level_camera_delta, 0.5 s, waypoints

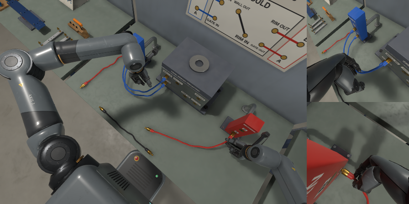R 396 807 75, -45 70 55, 54 71 -46, 7, tips 17 34 124, 24 57 126, 6 58 125, -13 40 66. L -32 656 340, 44 84 -32, 57 -54 -63, 30, tips 17 -23 123, 26 -70 124, 6 -70 124, -13 -40 67. Base. Camera 871, 0 94 34, 100 0 0

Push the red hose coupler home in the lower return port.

R500500500500500500493t500503500i500499499m500489500r500500500 L500500500500500500499t500500500i500499500m500500500r500500500 B500500500
